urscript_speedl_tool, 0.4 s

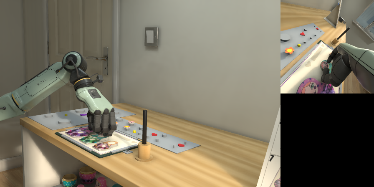R -121 324 982, 0 100 0, 69 0 -72, 11, tips 22 33 128, 24 74 130, 8 52 87, -13 49 77. Camera 1140, 0 18 98, 100 -3 0

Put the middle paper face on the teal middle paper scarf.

speedl(in_tool([0.000, 0.000, 0.001, 0.00, 0.00, 0.00]), a=5)
rq_move(246)
set_thumb([0.000, 0.011, 0.000])
set_index([0.000, -0.003, 0.000])
set_middle([0.000, 0.000, 0.009])
set_ring([0.000, -0.002, 0.006])
